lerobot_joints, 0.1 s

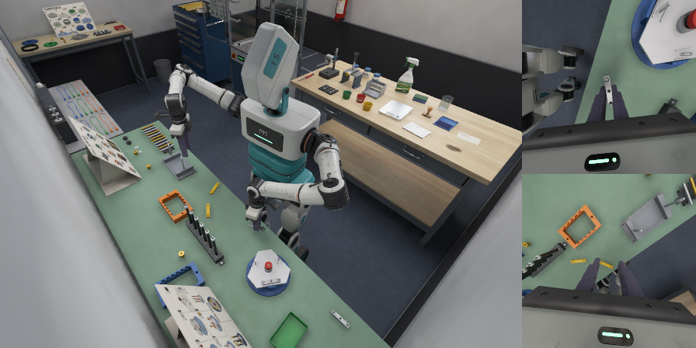R joints 143 64 -123 119 -63 94 106, 354 -294 1110, 0 0 -100, -83 -56 0, 43. L joints 106 37 -119 122 -89 66 11, 359 141 911, 0 -1 -100, 94 33 0, 14. Torso joints 399. Base. Camera 874 598 1935, -54 -45 -71, -64 76 0
{"right_j1.pos": 143.4, "right_j2.pos": 63.7, "right_j3.pos": -123.0, "right_j4.pos": 119.3, "right_j5.pos": -63.2, "right_j6.pos": 94.1, "right_j7.pos": 105.8, "right_grip.pos": 34, "left_j1.pos": 106.4, "left_j2.pos": 36.8, "left_j3.pos": -119.4, "left_j4.pos": 122.4, "left_j5.pos": -88.9, "left_j6.pos": 66.5, "left_j7.pos": 11.5, "left_grip.pos": 11, "t1.pos": 398.9, "forward.pos": 0.0, "left.pos": 0.0, "turn_left.pos": 0.0}

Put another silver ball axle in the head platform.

{"right_j1.pos": 143.4, "right_j2.pos": 63.7, "right_j3.pos": -123.0, "right_j4.pos": 119.4, "right_j5.pos": -63.2, "right_j6.pos": 94.1, "right_j7.pos": 105.8, "right_grip.pos": 34, "left_j1.pos": 108.7, "left_j2.pos": 37.6, "left_j3.pos": -117.3, "left_j4.pos": 122.9, "left_j5.pos": -85.4, "left_j6.pos": 68.9, "left_j7.pos": 10.3, "left_grip.pos": 0, "t1.pos": 398.9, "forward.pos": -0.3, "left.pos": 0.0, "turn_left.pos": 0.0}
